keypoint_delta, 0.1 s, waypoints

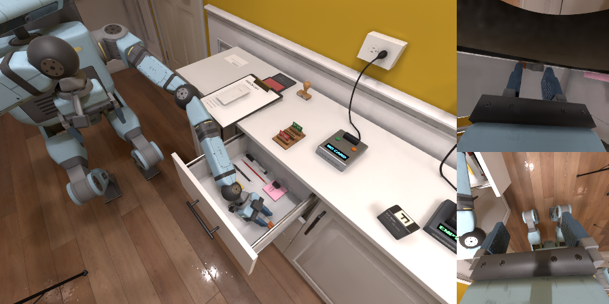R -331 369 389, 0 100 0, -79 0 -61, 94. L 126 795 310, 73 56 -39, 47 0 88, 36. Camera 818, -1 78 63, 100 2 0

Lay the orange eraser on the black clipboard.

R500500500 L499499499498502500499501500
